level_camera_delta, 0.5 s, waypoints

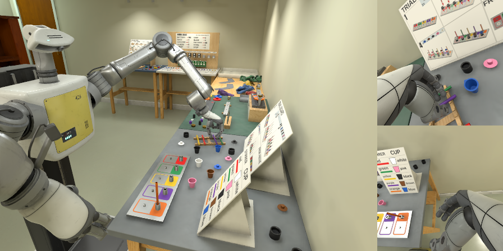R -206 357 352, -11 72 69, 77 50 -40, 47, tips 13 19 134, 25 82 136, 7 82 135, -10 43 71. L 147 526 1059, 0 100 0, -99 0 -11, 16, tips 16 -35 134, 26 -67 135, 7 -67 135, -11 -44 71. Base. Camera 579, 1 40 92, 100 -1 0

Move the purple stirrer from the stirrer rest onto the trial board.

R500500500500500500499t500500500i500500500m500500500r500500501 L512506523508503501499t501500500i500501500m500500500r500500500 B500500500
